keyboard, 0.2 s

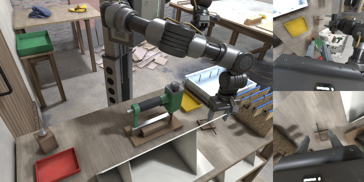R 358 598 570, 0 100 0, -98 0 -18, 64. L 293 361 804, -2 81 -58, -3 -58 -81, 26. Base. Camera 687, 0 61 79, 100 -1 0

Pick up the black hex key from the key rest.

R> d1 f15 s4 x38
